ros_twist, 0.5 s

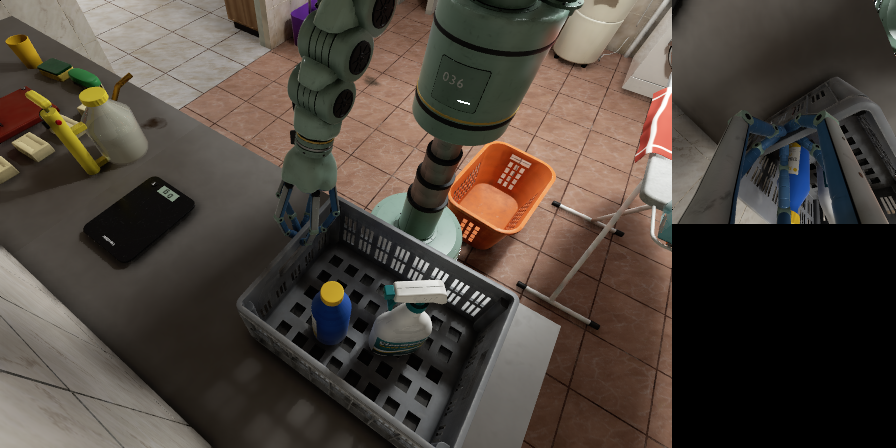R 681 -75 156, 24 -1 -97, 1 100 -1, 13, tips 0 -3 186, 8 -3 188, 10 14 191, -10 14 191, -7 -2 189. Camera 958 184 735, -48 -31 -82, -57 82 3

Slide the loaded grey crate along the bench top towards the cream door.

twist: {linear: {x: 0.058, y: 0.178, z: 0.001}, angular: {x: 0.00, y: 0.00, z: 0.00}}
gripper: {position: 0.033}
thumb: {thumb_x: 0.000, thumb_y: 0.000, thumb_z: 0.000}
index: {index_x: 0.000, index_y: 0.000, index_z: 0.000}
middle: {middle_x: 0.000, middle_y: 0.000, middle_z: 0.000}
ring: {ring_x: 0.000, ring_y: 0.000, ring_z: 0.000}
little: {little_x: 0.000, little_y: 0.000, little_z: 0.000}
